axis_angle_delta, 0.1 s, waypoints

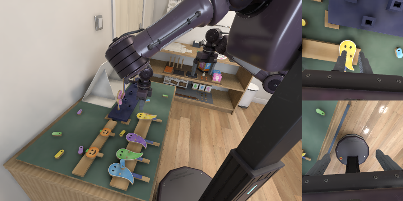R 375 -37 1039, 0 0 -100, 0 -100 0, 110. L 331 330 878, 0 0 -100, 89 -46 0, 28. Base. Camera -296 553 1383, 75 -33 -57, -33 -94 11

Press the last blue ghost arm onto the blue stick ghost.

right position: -0.1 0.0 0.0; rotation: 0.71 -0.70 0.00 0.1
left position: 7.1 -3.7 -1.1; rotation: 0.01 0.00 1.00 17.0
base: 0.0 0.0 0.0
